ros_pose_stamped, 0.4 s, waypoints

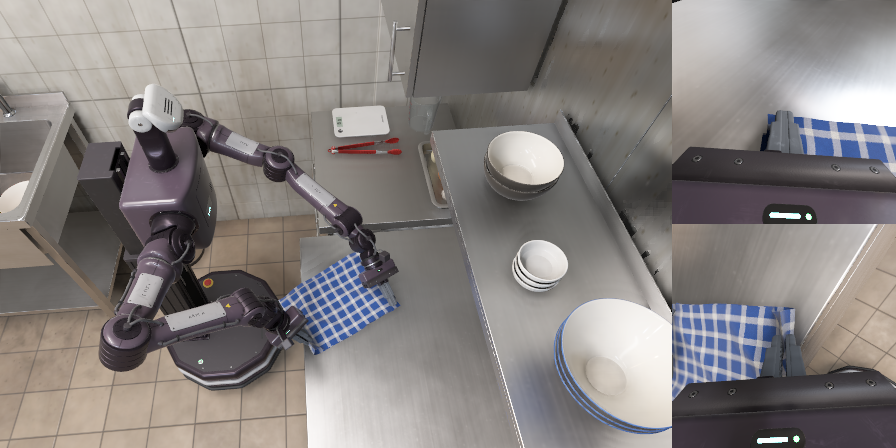R 400 -382 882, 51 -5 -86, -74 -53 -41, 4. L 666 -278 869, 38 -76 -54, -88 -47 4, 0. Camera 463 -913 2172, 3 59 -81, 100 -8 -2
right_pose: {position: {x: 0.3997, y: -0.3821, z: 0.8822}, orientation: {x: -0.841, y: 0.472, z: -0.245, w: 0.106}}
right_gripper: {position: 0.0043}
left_pose: {position: {x: 0.6661, y: -0.2776, z: 0.8688}, orientation: {x: 0.755, y: -0.444, z: 0.403, w: 0.264}}
left_gripper: {position: 0.0000}

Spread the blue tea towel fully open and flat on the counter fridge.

right_pose: {position: {x: 0.3992, y: -0.3814, z: 0.8825}, orientation: {x: -0.841, y: 0.472, z: -0.244, w: 0.105}}
right_gripper: {position: 0.0000}
left_pose: {position: {x: 0.6674, y: -0.2509, z: 0.8666}, orientation: {x: 0.754, y: -0.451, z: 0.406, w: 0.250}}
